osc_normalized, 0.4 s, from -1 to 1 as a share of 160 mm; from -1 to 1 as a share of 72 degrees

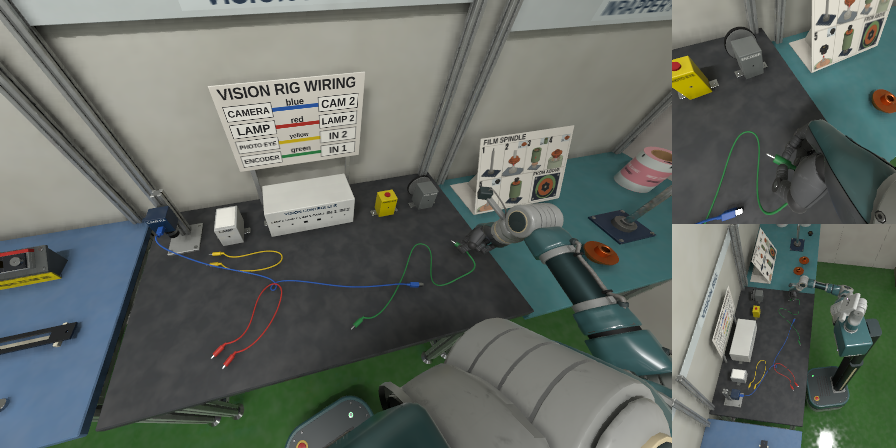R 301 -536 103, 16 51 -85, 37 -83 -42, 1, tips 19 34 106, 18 57 108, 6 43 68, -10 41 60, -22 40 55. Base. Camera 118 -42 689, 57 -30 -77, -47 -88 0

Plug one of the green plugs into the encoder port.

[0.106, -0.187, 0.021, 0.039, 0.039, -0.163, 0.99, 0.000, 0.000, 0.000, 0.000, 0.000, 0.000, 0.000, 0.000, 0.000, 0.000, 0.000, 0.000, 0.000, 0.000, 0.000, 0.000, 0.000, 0.000]
